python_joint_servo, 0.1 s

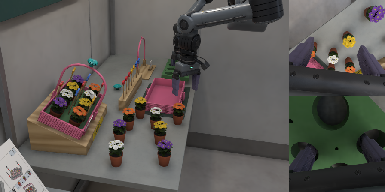R joints 70 61 -121 93 -42 -12 73, 359 -412 42, 0 -1 -100, -73 68 0, 94. L joints 57 104 -75 134 -72 -6 75, 239 460 283, 0 0 -100, 71 71 1, 94. Torso joints 629. Base. Camera 161 1687 834, 18 -88 -43, -98 -21 3
right.servo_j([1.222, 1.058, -2.119, 1.620, -0.728, -0.208, 1.273])
right.gripper.move(0.094)
left.servo_j([0.996, 1.824, -1.310, 2.343, -1.257, -0.111, 1.308])
left.gripper.move(0.094)
torso.move(0.629)
base.move(0.000, 0.000, 0.000)

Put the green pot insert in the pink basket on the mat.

right.servo_j([1.215, 1.061, -2.110, 1.620, -0.730, -0.211, 1.271])
right.gripper.move(0.054)
left.servo_j([0.997, 1.825, -1.310, 2.343, -1.257, -0.110, 1.308])
